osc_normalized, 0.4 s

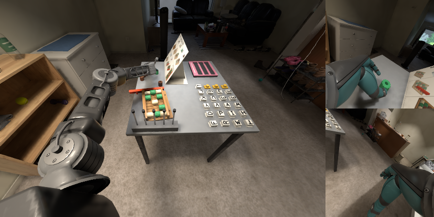R 433 -365 162, 0 0 -100, 100 0 0, 96, tips 15 -12 123, 21 106 124, 4 106 125, -13 107 122. L 536 904 66, 71 37 -61, 46 -89 0, 28, tips 15 -17 124, 15 -77 125, 6 -43 74, -10 -40 66. Base. Head 63 49. Camera 196 70 560, 30 59 -75, 89 -45 0

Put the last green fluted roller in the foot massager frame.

[0.000, 0.000, 0.000, 0.000, 0.000, 0.000, -1.00, 0.000, 0.000, 0.000, 0.000, 0.000, 0.000, 0.000, 0.000, 0.000, 0.000, 0.000, 0.000, 0.011, 0.032, -0.007, 0.010, -0.016, 0.011, 0.42, 0.000, 0.000, 0.000, 0.000, 0.000, 0.000, 0.000, 0.000, 0.000, 0.000, 0.000, 0.000, 0.000, 0.000, 0.000, 0.000, 0.000]
